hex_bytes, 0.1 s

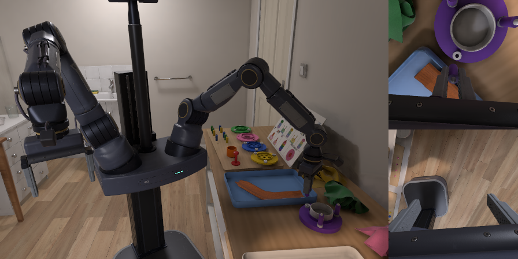R -313 311 516, 0 100 0, -87 0 -50, 110. L 422 558 839, 0 100 0, -69 0 -72, 14. Base. Camera 1410, -1 34 94, 100 3 0

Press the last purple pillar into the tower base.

800800800800800800000823816841800800800FF1800800800
